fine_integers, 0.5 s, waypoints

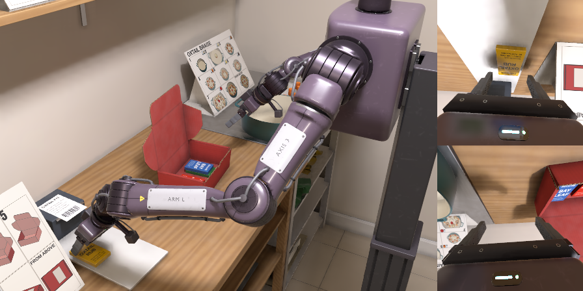R 514 -266 146, 67 5 -74, -8 100 0, 110. L 600 435 60, 54 -2 -84, 5 100 0, 76. Base. Camera -135 1123 885, 40 -78 -49, -88 -47 2
51369,-26608,14641,-960,24055,328,11000,60036,43517,6005,605,25654,-137,7570,0,0,0

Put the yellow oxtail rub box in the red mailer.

51432,-26558,14623,-956,24061,341,11000,59777,43361,2780,590,25658,-182,7869,-2,-3,3
